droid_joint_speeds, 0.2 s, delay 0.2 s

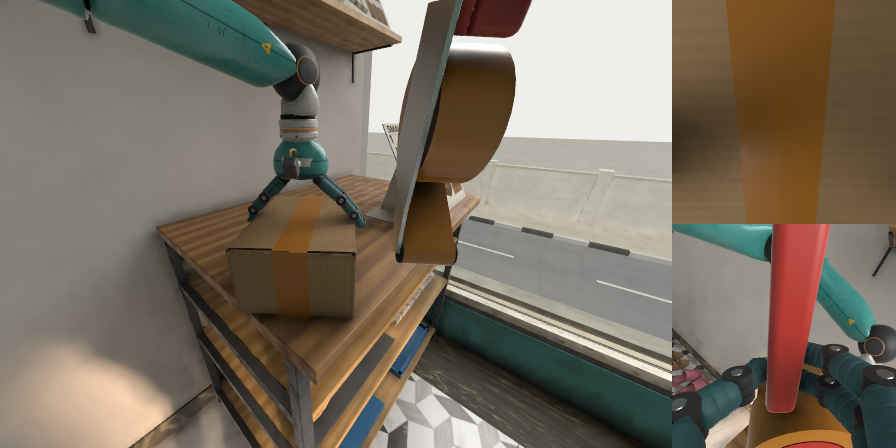R joints 41 54 -13 120 120 -55 27, 385 -60 349, 3 99 -17, 91 4 41, 16, tips 0 -18 145, 12 16 146, -12 13 146. L joints 98 37 -95 63 -76 73 136, 575 123 97, 0 0 -100, -4 100 0, 126, tips 0 97 130, 12 -102 129, -12 -101 130. Torso joints 481. Base. Head 8 24. Camera 200 13 271, 91 13 -41, 14 -99 0

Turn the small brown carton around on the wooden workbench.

[0.00, 0.00, 0.00, 0.00, 0.00, 0.00, 0.00, 0.99, 0.000, 0.000, 0.000, 0.000, 0.000, 0.000, 0.000, 0.000, 0.000, -0.02, -0.02, 0.05, -0.04, -0.03, 0.03, -0.74, 0.00, 0.000, 0.000, 0.000, 0.000, 0.000, 0.000, 0.000, 0.000, 0.000, 0.000, 0.000, 0.000, 0.00, 0.00, 0.00]
